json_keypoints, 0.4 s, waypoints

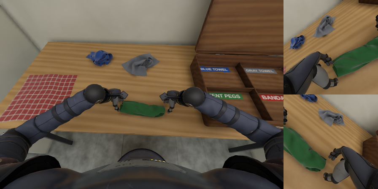R 400 -140 56, -18 13 -97, 98 6 -18, 51, tips 15 14 124, 24 79 125, 7 80 125, -10 40 66, -21 39 60. L 410 122 56, -19 -12 -97, -98 11 18, 50, tips 15 -14 124, 24 -79 126, 6 -79 125, -10 -40 66, -21 -39 60. Base. Head 0 58. Camera 119 0 621, 53 0 -85, 0 -100 0
{"right": {"points": [422.0, -155.7, 172.6, 365.3, -142.2, 62.0, 434.7, -138.1, 49.5], "thumb": [15.0, 13.8, 124.4], "index": [23.7, 79.2, 125.3], "middle": [6.5, 79.5, 125.3], "ring": [-9.8, 40.2, 65.9], "little": [-20.9, 39.3, 59.9]}, "left": {"points": [433.1, 136.3, 172.8, 375.8, 126.3, 62.1, 444.4, 118.4, 49.6], "thumb": [15.3, -14.0, 124.3], "index": [24.1, -79.3, 125.5], "middle": [6.5, -79.3, 125.3], "ring": [-9.7, -39.9, 65.9], "little": [-20.9, -38.8, 59.8]}, "base": [0.0, 0.0, 0.000], "head": [0.000, 1.011]}

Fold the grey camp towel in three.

{"right": {"points": [411.0, -166.1, 201.1, 368.8, -178.0, 84.0, 430.6, -145.3, 79.4], "thumb": [14.9, 13.5, 124.3], "index": [24.4, 79.4, 125.2], "middle": [6.5, 79.3, 124.9], "ring": [-9.9, 40.1, 65.8], "little": [-21.1, 39.5, 59.7]}, "left": {"points": [423.0, 156.1, 189.8, 382.1, 170.5, 72.6, 441.6, 134.1, 68.2], "thumb": [15.4, -14.1, 124.3], "index": [23.7, -79.8, 125.5], "middle": [6.1, -78.4, 125.6], "ring": [-9.7, -39.9, 65.8], "little": [-20.7, -38.6, 59.8]}, "base": [0.0, 0.0, -0.001], "head": [-0.001, 1.011]}
